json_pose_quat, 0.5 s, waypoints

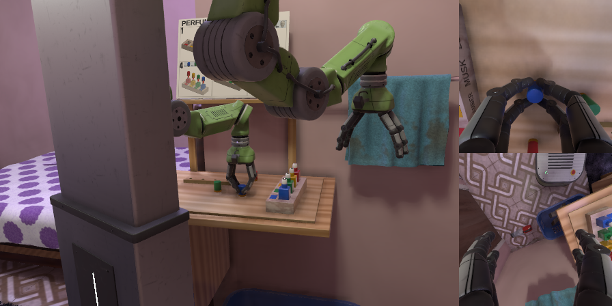R 459 -235 238, 2 0 -100, -1 100 0, 126, tips 18 -74 147, 18 74 147, -18 74 147, -18 -74 147. L 485 210 36, -1 0 -100, -41 91 0, 3, tips 18 8 147, 18 -11 146, -18 -9 147, -18 9 147. Base. Camera -461 -593 472, 72 65 -24, 66 -75 -4
{"right": {"position": [0.459, -0.235, 0.238], "rotation": [0.011, -0.007, 1.000, 0.000], "gripper": 0.126, "thumb": [0.018, -0.074, 0.147], "index": [0.018, 0.074, 0.147], "middle": [-0.018, 0.074, 0.147], "ring": [-0.018, -0.074, 0.147]}, "left": {"position": [0.485, 0.210, 0.036], "rotation": [0.003, 0.211, -0.978, -0.002], "gripper": 0.003, "thumb": [0.018, 0.008, 0.147], "index": [0.018, -0.011, 0.146], "middle": [-0.018, -0.009, 0.147], "ring": [-0.018, 0.009, 0.147]}, "base": [0.000, 0.000, 0.000]}

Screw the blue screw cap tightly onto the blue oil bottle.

{"left": {"gripper": 0.000, "thumb": [0.018, 0.001, 0.145], "index": [0.018, -0.004, 0.145], "middle": [-0.018, 0.000, 0.144], "ring": [-0.018, 0.000, 0.144]}}
